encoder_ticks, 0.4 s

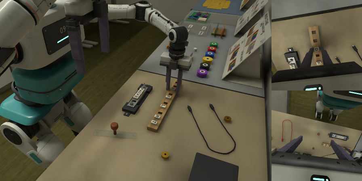R joints 115 34 -70 104 -58 115 -99, 347 -137 329, 0 0 -100, 0 100 0, 128. L joints 86 40 -91 86 87 -86 -48, 523 223 34, 1 -1 -100, 100 -7 1, 36. Torso joints 255. Base. Camera 661 -628 613, -29 77 -57, 94 35 0
3360,2434,1248,3234,1383,3358,924,128,3028,2506,1012,3028,3041,1072,1501,36,255,0,0,2048

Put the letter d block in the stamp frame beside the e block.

3360,2435,1248,3234,1383,3358,924,128,3029,2505,1012,3026,3040,1070,1497,32,255,0,0,2048
